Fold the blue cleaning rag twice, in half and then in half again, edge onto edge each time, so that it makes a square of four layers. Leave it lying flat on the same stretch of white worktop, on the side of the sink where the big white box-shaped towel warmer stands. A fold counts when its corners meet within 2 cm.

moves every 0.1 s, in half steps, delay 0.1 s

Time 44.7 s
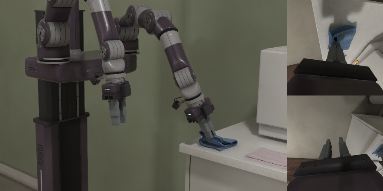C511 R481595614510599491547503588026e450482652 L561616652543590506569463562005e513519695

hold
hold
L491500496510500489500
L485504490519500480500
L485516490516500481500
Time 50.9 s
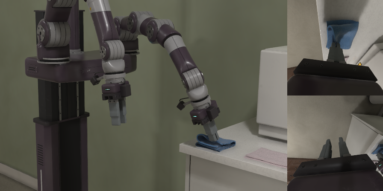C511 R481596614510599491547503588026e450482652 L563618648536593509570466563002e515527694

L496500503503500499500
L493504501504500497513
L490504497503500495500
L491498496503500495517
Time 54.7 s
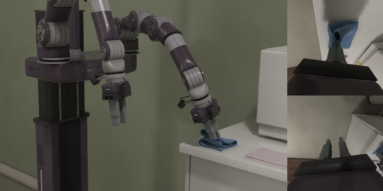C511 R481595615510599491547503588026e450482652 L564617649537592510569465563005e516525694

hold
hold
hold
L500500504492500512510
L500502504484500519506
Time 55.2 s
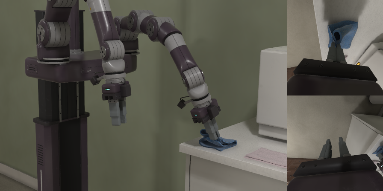C511 R481596614510599491547503588026e450482652 L564617649534594508570469564005e517524695

L501500503486500515500
hold
hold
hold
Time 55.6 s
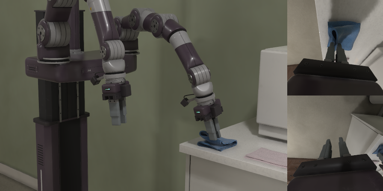C511 R481595614510599491547503588026e450482652 L564617649528596502572478565011e519522697

hold
hold
hold
L501498503500500500495
L499498502500500500495
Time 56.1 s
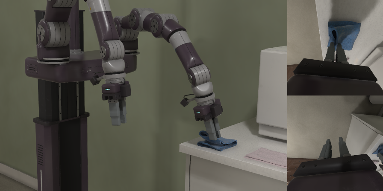C511 R481595614510599491547503588026e450482652 L564617649528596502572477565009e519522697

hold
hold
hold
L500498504498500499490
hold
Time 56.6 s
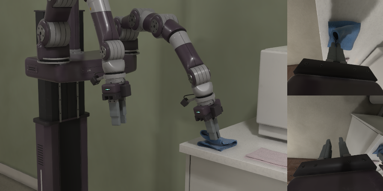C511 R481596614510599491547503588026e450482652 L564617649528596502572477565005e519522697

L498498504500500500500
hold
L499498502
hold
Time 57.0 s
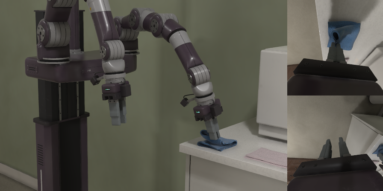C511 R481596614510599491547503588026e450482652 L564617649528596502572477565004e519522697

hold
hold
L500486504501500498500
L501474503504500495500
L497474501509500491500
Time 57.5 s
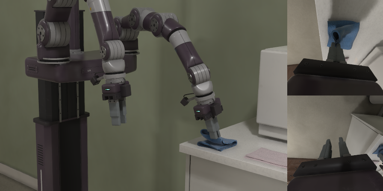C511 R481595614510599491547503588026e450482652 L564615649529595503572475565004e519520697

L492482498511500487500
L489492495511500487500
L487498491508500488500
hold
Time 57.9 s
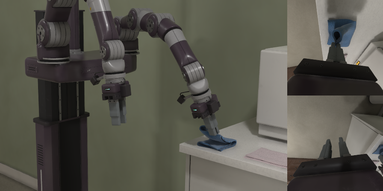C511 R481596614510599491547503588026e450482652 L562613647537592510569465563004e515523694

hold
hold
hold
L498498504
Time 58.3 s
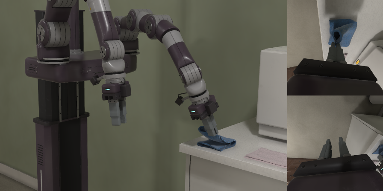C511 R481595614510599491547503588026e450482652 L562613647538592510569464563004e514523694

hold
L497500501503500499500
L494508499
L491516496504500497500
L491520496503500495500
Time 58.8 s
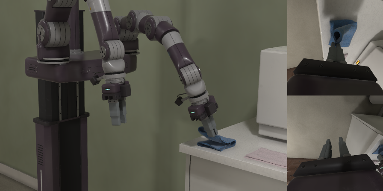C511 R481595614510599491547503588026e450482652 L561614647538592512569463562004e513527693

L494522499
L497522501499500497500
L499518502497502496500
L500510504
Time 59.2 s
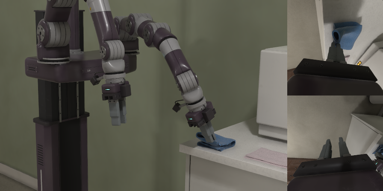C511 R481596614510599491547503588026e450482652 L560619646541591513568461562004e512532692

hold
hold
hold
L497496501500500500512
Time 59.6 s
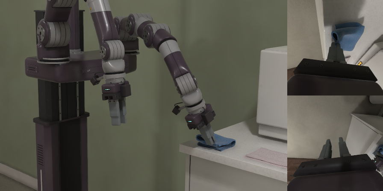C511 R481596614510599491547503588026e450482652 L560620646542590512568461562004e512531692

L496494498500500500523
L489484495497500501500
L486472493494500504506
L493460496488500510500
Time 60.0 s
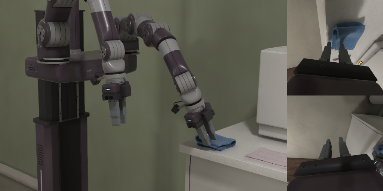C511 R481596614510599491547503588026e450482652 L558617644541591510569463562033e511528692

L502456505488500516504
L507466526488498525500
L507482544488498530500
L503494562489498528500
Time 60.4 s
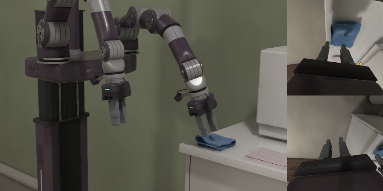C511 R481596614510599491547503588026e450482652 L559611648526597501573480566037e517515697

L497498570492498525503
L493506568494498526500
L491514556494500526500
L492536534496500518500
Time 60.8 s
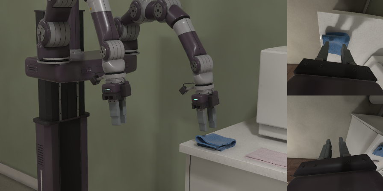C511 R481595615510599491547503588026e450482652 L558613661508600495574497567040e524508704

L498552513
L498554504
L499542502
L499522502
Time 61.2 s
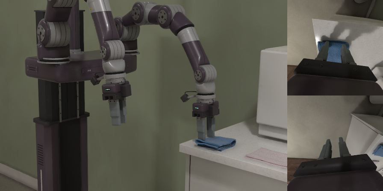C511 R482596614510599491547503588026e450482652 L558623662505600495574500567040e526515704

hold
L498508504
hold
L498502504
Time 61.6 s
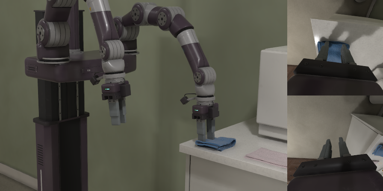C511 R481595615510599491547503588026e450482652 L558623662505600495574500567040e526516704

L496478503
L498452504
L500434504
L500428509
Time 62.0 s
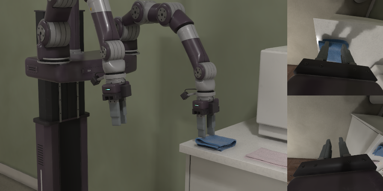C511 R482596614510599491547503588026e450482652 L558615663505600495574500567040e525509705

L502430523
L507434539498500499500
L515442556
L517448569499500497500
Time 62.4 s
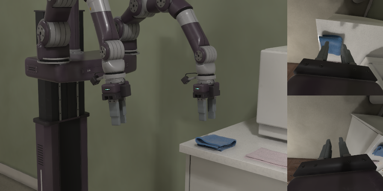C511 R481596614510599491547503588026e450482652 L559602670506600493574500567040e524496711

L518458580
L519464588
L519474592500498500500
L520480590
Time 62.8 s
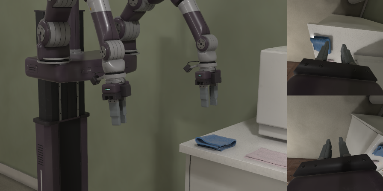C511 R481595615510599491547503588026e450482652 L563595687507599492574500567040e526485722

L513488560
L506494525
hold
hold
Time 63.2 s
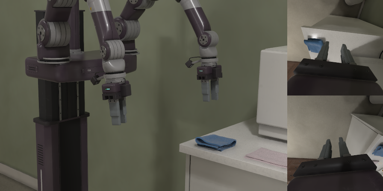C511 R482595615510599491547503588026e450482652 L565593695507599492574500568040e527483727

L497498501
hold
L496498503
hold
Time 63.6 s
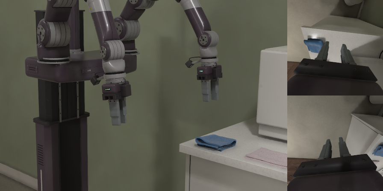C511 R481595615510599491547503588026e450482652 L565593694507599492574500568040e527483727

L497498501
hold
hold
hold
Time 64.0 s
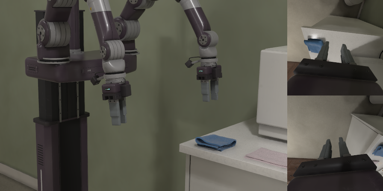C511 R481595614510599491547503588026e450482652 L564593694507599493574500568040e526483727

hold
hold
hold
hold
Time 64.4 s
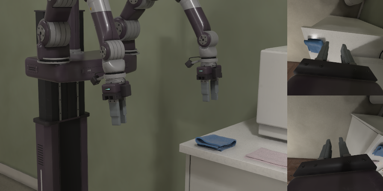C511 R481595615510599491547503588026e450482652 L564593694507599493574500568040e526483727

done
